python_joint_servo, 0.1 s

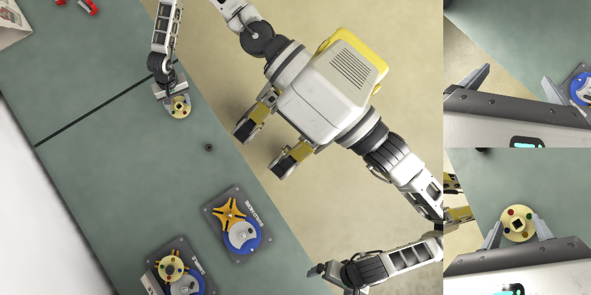R joints 67 100 -88 127 -82 53 -46, 303 -324 25, 16 38 -91, 92 -40 0, 60. L joints -14 79 22 127 -114 86 49, 391 406 124, 42 13 -90, 29 -96 0, 110. Torso joints 395. Base. Camera 416 -24 1115, -10 -8 -99, -69 72 1
right.servo_j([1.167, 1.738, -1.532, 2.223, -1.427, 0.928, -0.794])
right.gripper.move(0.060)
left.servo_j([-0.238, 1.385, 0.388, 2.214, -1.981, 1.494, 0.849])
left.gripper.move(0.110)
torso.move(0.395)
base.move(0.000, 0.000, 0.000)

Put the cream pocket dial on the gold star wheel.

right.gripper.move(0.020)
